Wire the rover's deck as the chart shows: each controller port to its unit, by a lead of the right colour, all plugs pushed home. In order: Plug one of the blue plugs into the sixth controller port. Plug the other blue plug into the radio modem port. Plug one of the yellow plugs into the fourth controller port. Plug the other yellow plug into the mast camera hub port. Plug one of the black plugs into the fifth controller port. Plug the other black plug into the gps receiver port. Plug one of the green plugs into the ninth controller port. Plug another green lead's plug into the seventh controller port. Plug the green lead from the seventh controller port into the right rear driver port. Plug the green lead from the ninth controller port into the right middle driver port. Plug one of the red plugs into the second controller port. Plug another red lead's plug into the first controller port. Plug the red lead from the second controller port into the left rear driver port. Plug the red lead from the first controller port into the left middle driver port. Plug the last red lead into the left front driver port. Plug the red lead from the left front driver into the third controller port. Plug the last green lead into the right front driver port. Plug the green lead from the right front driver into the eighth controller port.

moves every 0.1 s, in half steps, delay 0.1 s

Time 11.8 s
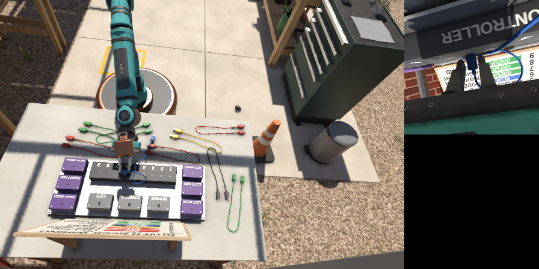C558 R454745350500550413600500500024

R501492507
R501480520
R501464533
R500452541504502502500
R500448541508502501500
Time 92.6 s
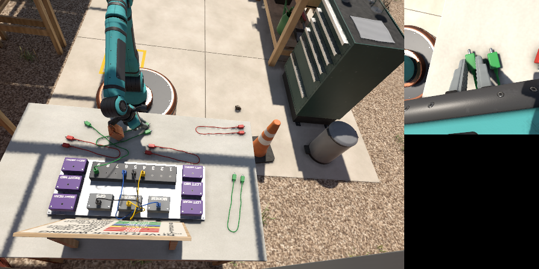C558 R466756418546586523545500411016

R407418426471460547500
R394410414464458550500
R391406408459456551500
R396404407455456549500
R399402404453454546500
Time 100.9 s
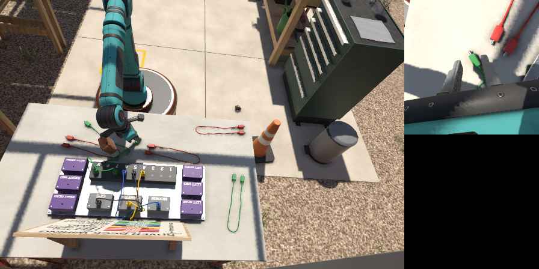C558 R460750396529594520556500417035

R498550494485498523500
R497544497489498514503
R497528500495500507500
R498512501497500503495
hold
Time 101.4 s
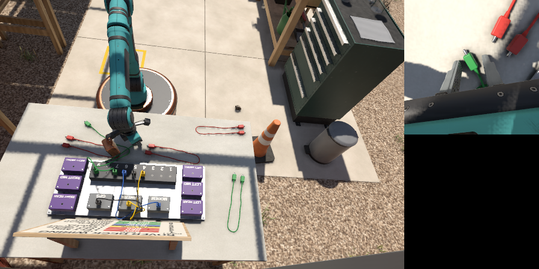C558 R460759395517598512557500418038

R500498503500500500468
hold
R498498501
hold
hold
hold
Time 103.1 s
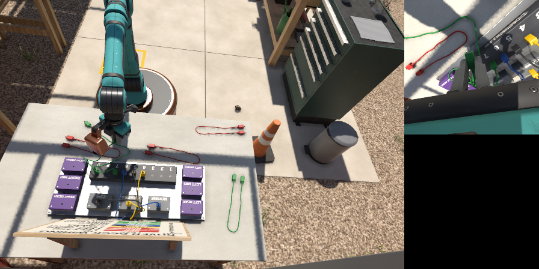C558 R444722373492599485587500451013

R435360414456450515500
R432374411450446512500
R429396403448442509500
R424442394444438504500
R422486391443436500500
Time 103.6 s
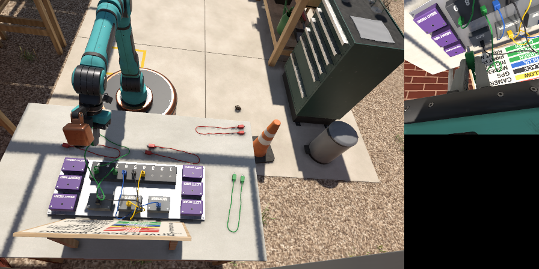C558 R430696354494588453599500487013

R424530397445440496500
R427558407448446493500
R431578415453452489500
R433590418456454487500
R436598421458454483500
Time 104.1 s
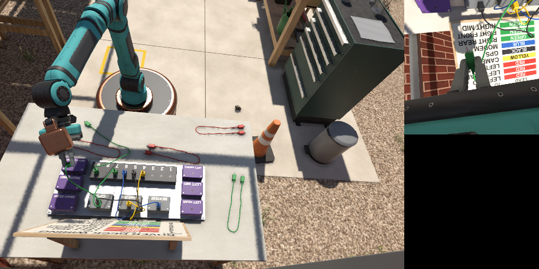C558 R416700333522566428596500529013

R440608423461452480500
R447616432461450478500
R457622447461450475500
R469614466468458477500
R481598480478470482500
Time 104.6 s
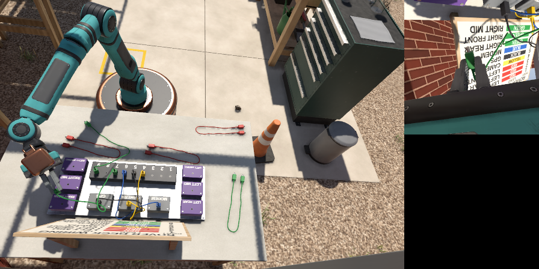C558 R404723318555540427580500560013

R490572490488482489500
R497550497
R500528500
hold
hold
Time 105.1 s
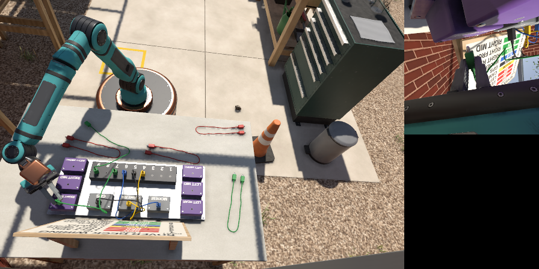C558 R401739315568527432571500570013

hold
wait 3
R504496502
hold
hold
hold
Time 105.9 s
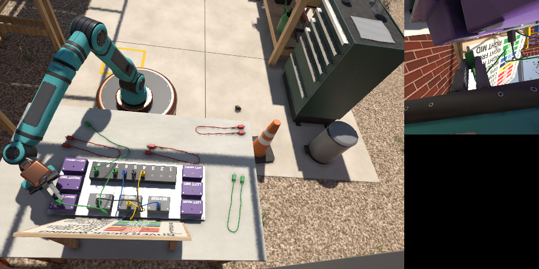C558 R402739315568527432571500571013

hold
R501500502
R501506502
R503510503
R503512503
R503512503
R503512503
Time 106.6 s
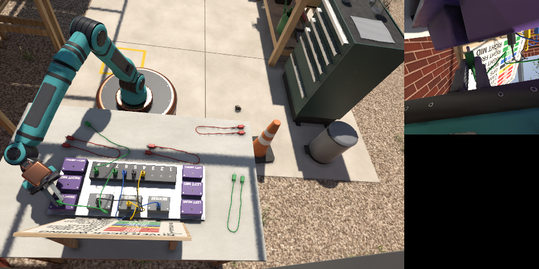C558 R402741315568527432571500570013

R503510503
R503510503
R503512503500500500500
R503516503
R501518502
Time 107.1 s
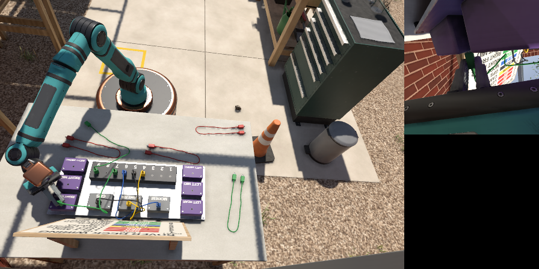C558 R402743315568526431571500570013

R501520502
R503518500
R503514500
hold
hold
R501508502
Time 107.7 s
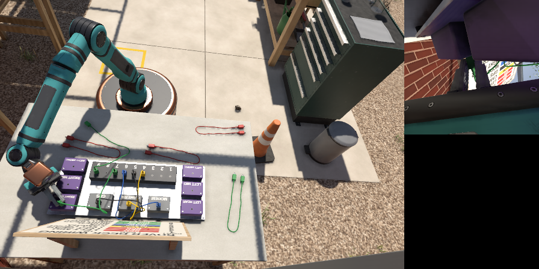C558 R401744315568525431571500570013

R501504502503500503514
R501502502503500503511
hold
R501492504
R499494506
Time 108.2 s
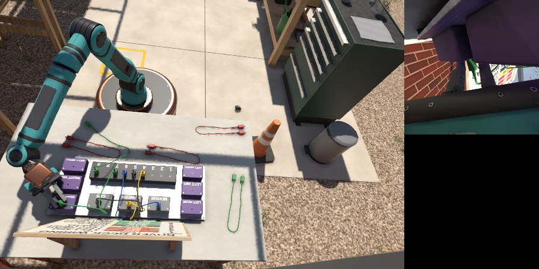C558 R402745315568526431571500570024

R489484514
R479466528501500502500
R468434537509498508500
R465404539517498517500
R470378532528496528500
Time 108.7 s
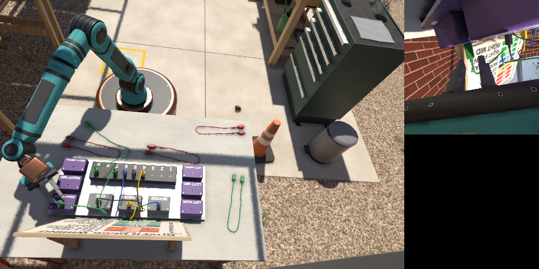C558 R398739319568529432571500571024

R476360527536496538504
R482348528543494543500
R482350538546496547500
R490370573549496550500
R498402612550496555500
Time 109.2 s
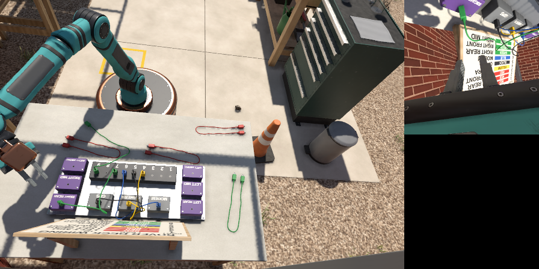C558 R393710326557563447568500573028

R512446648549494553500
R521486666547494552500
R527526669545494549500
R527552666543494550500
R529572659543494550500
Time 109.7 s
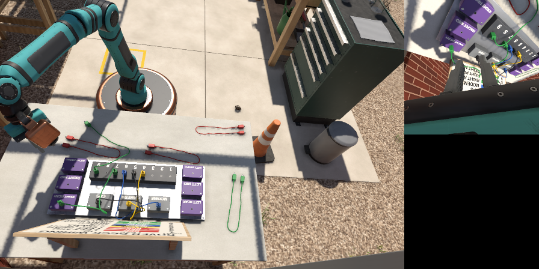C558 R395704355529592475566501576028

R530584654542492548500
R528596648544494547500
R524604643541494547504
R521604640542494548500
R517604638541494547500
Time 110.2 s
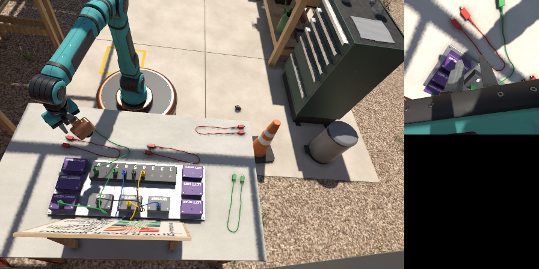C558 R399722386495600503563501578032

R513604634541494547500
R508604627539494545500
R504598600532494536500
R500584570521496526500
R500558538513498513503
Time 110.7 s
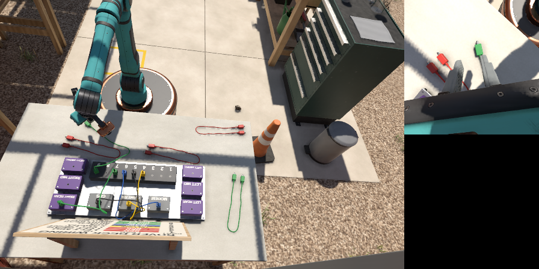C558 R401742410463589526559501581032

hold
R501510507503500500495
hold
hold
hold
hold
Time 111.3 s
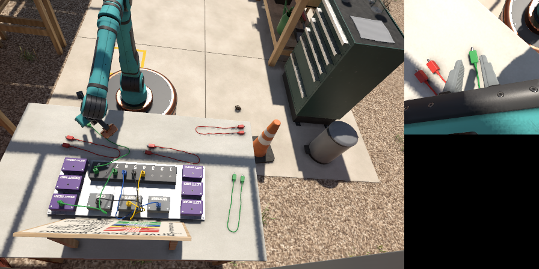C558 R401747413460587529559500581030

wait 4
R498500501
hold
hold
R500498503
hold
hold
R494520508
R487542513
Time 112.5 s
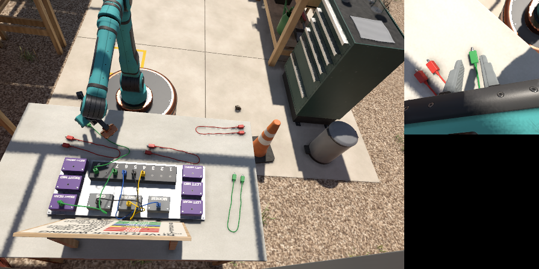C558 R400748413460587529559500581030

R487560516500500503500
R492560512
R498542510
hold
hold
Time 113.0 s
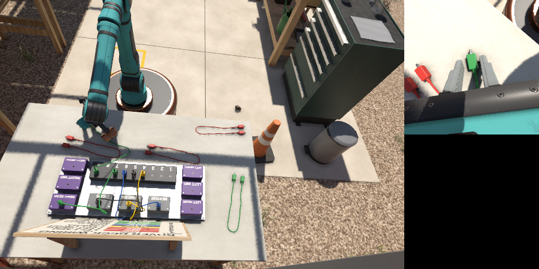C558 R399758415459586530559500581030

R500498503499500498470
hold
hold
hold
hold
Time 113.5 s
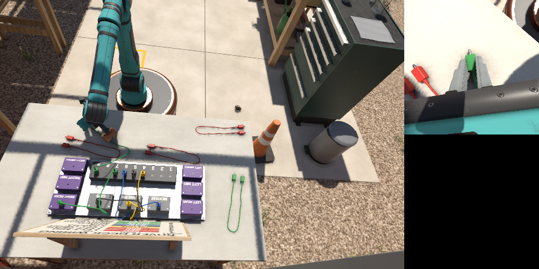C558 R398759415459587529559500581016

hold
R502476496499502498500
R505452483495504494500
R510424456487508484500
R516408428479514474500
R518396405473518467500
R519390394468520464500
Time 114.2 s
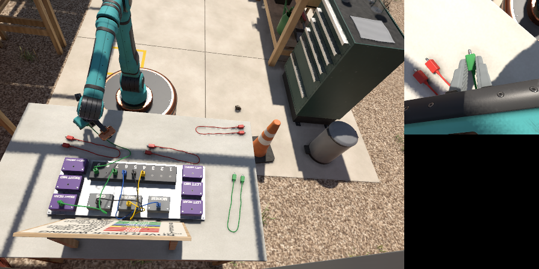C558 R400749410467591526562500578016

R520384388467520465500
R522384387464520465500
R522382387462520466500
R520384388461522468500
R521382390462522469500
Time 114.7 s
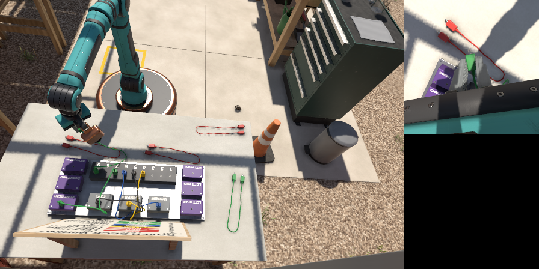C558 R405726387493600507573500568016

R521378390460522470500
R519378387456522469500
R514386381451524468500
R507424378444526466500
R500474379438530465500
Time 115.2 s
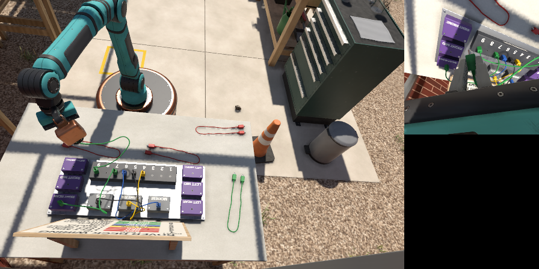C558 R409702363515596478583500556016

R489538401436528469500
R479586427439528472500
R472620450444526479500
R470636460449524482500
R472636466455522485500
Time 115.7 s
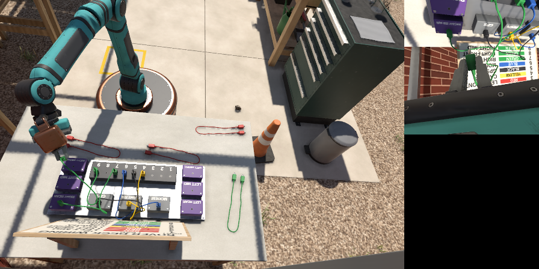C558 R407708343526574438592500539016

R475628469459520487500
R477614478467516491500
R481600487477512493500
R488576494487508497500
R494552499
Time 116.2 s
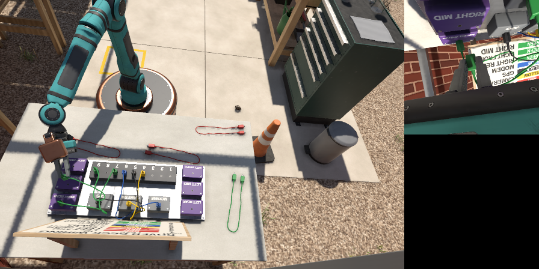C558 R403732337524553419596500528016

R498530501
hold
hold
hold
hold
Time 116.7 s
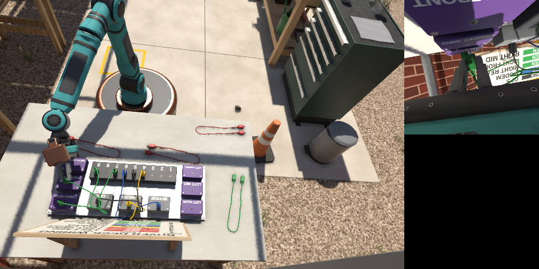C558 R401741336522550416597500525016

R500500500
R496504498
R495506497
R494508499
R497510500497500500500
R498510501
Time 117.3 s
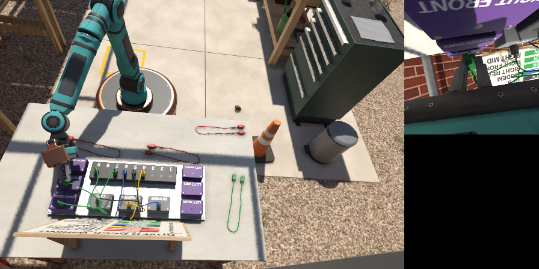C558 R401742336522550416597500525016

R498512501
R500512500
R500514500
R500514500
R500516500
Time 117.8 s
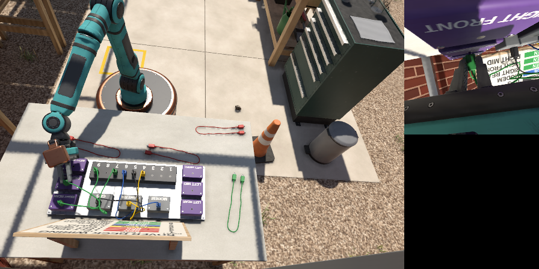C558 R401744336522548415597500526016

R497518500
R497516500
hold
hold
hold
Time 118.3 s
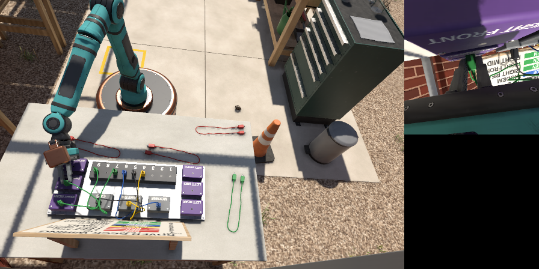C558 R401746336523548415597500526016

hold
hold
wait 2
R498506501
R498502504504502502515
R498502504504502502508
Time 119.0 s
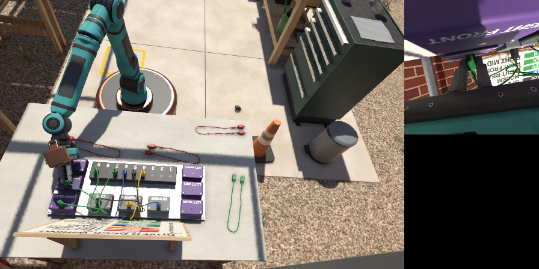C558 R401746336523548415597500526016

hold
hold
R499492506500500500500
R495478517
R493460529503498500500
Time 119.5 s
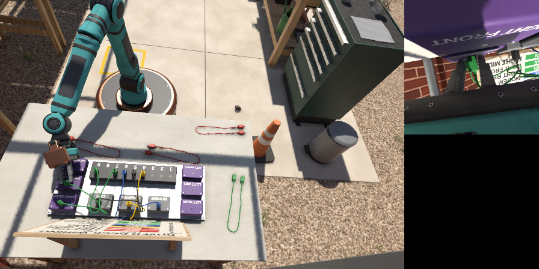C558 R400746336522549416597501525024

R492438540511490504500
R495424545523480507504
R498418542537466514500
R501414543552456522500
R498414542560448529500
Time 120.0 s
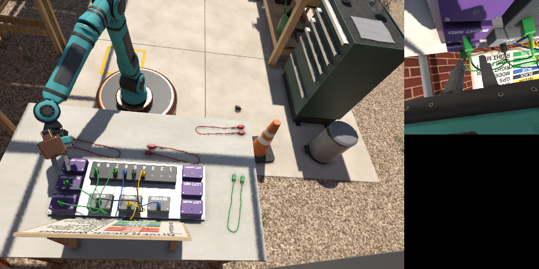C558 R399733344529561426593501537028

R494414546563446536500
R487430557561446540500
R483454571558446546500
R479492582553444550500
R477526589550444552500
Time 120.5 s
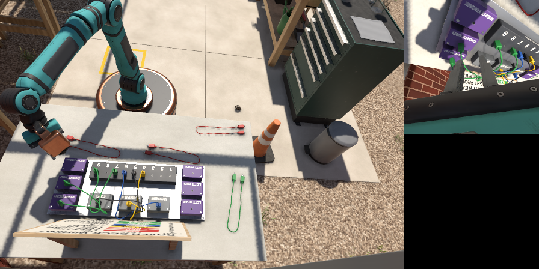C558 R397719355527591470572502570028

R474554591545444556500
R472568590541444560504
R471576585535442562500
R470576584532442564500
R469576576526444567500
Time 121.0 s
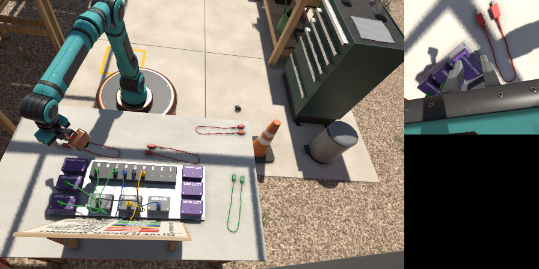C558 R390731373491600501538502592032

R470576571520444569500
R475574554512452560500
R481570536508462545503
R490550519503476526500
R496530508502488512495
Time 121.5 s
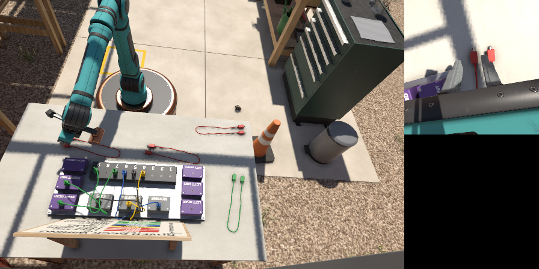C558 R384746384451587502505500600035

hold
hold
R501498502
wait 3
R493520501500500503500
R487540500
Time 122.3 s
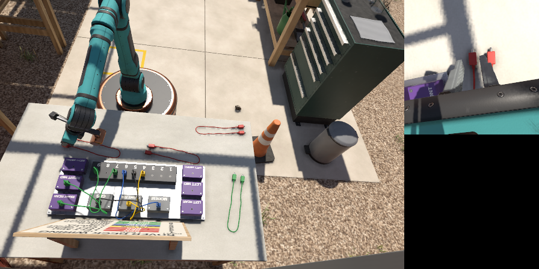C558 R384748385448585501502500600030

R487556500
R491554502
R498538504
hold
hold
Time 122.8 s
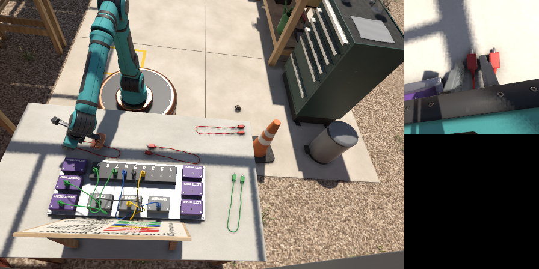C558 R382758384447585501502500600030

R500498503500500500471
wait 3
R501498502
hold
hold
R513478503499504496500
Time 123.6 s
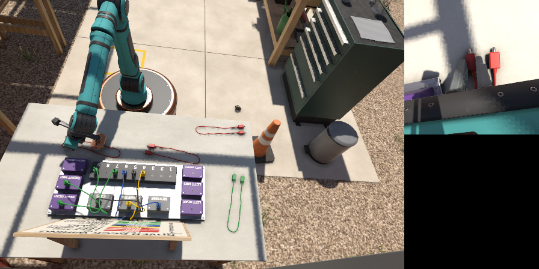C558 R382759385447585501502500600016

R529456507499510493500
R569432518497524484500
R608420531495536475500
R637416541495546468500
R650414545492550465500
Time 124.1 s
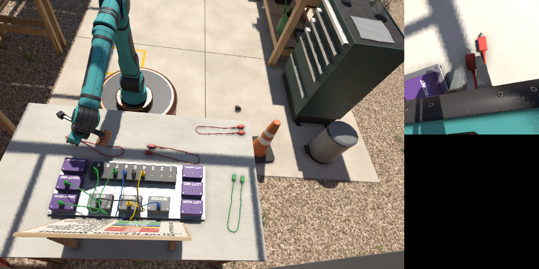C558 R394749388455589506516501599016

R653414546489554465500
R654412540487554465500
R650408538485554466500
R644408535482552465500
R641410534479554468500
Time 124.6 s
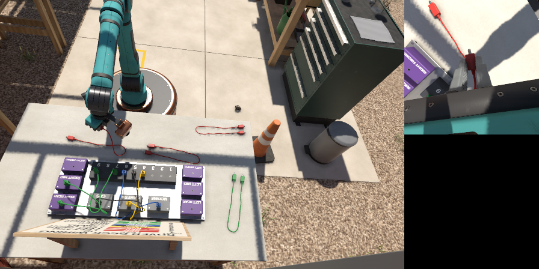C558 R425731396481598510551501586016

R641414534478554469500
R644416535474554472500
R644416535473552473500
R646414536471552477500
R644412535470552478500
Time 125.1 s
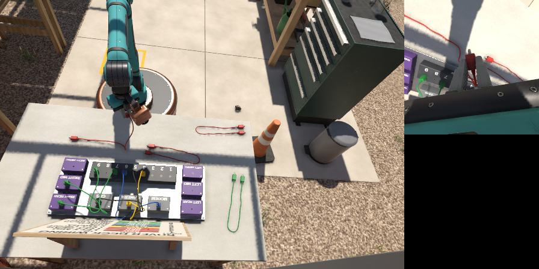C558 R454714403502600496579501561016

R645408532466554481500
R644412525463556483500
R636426500459562484500
R623450467453568487500
R596488422450572492500
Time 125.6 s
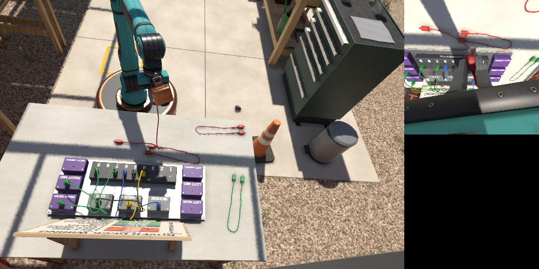C558 R483697407506595470597502524016

R570522386448570496500
R541552363452566501500
R521568354455560505500
R505574354459556510500
R495576354462554513500
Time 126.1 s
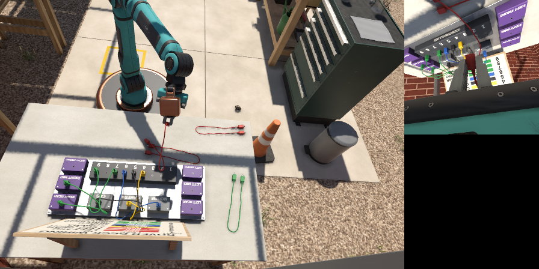C558 R495704383485580442597501476016

R490578358464554516500
R487584364465554518500
R486604382466554522500
R487620405469552522500
R491618438475540520500
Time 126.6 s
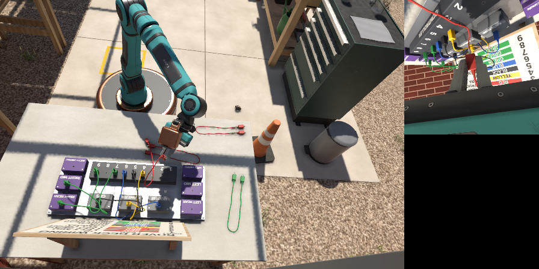C558 R494722356453562437581501441016

R493602467483528514500
R496570488491514508500
R496544498
hold
R498508501
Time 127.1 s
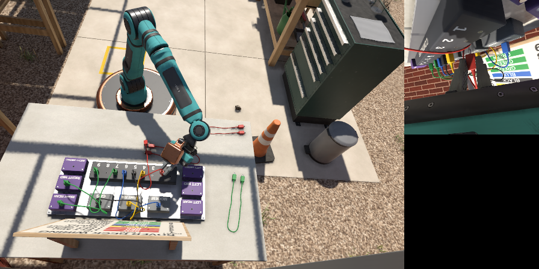C558 R493739349439552440570500429016

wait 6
R497496503
hold
hold
R497498503
R493502504
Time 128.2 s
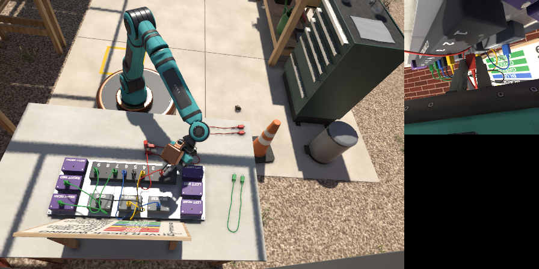C558 R493740349439552440570500429016

R493506504
R493510504
R497510503
R498510501
R498510501
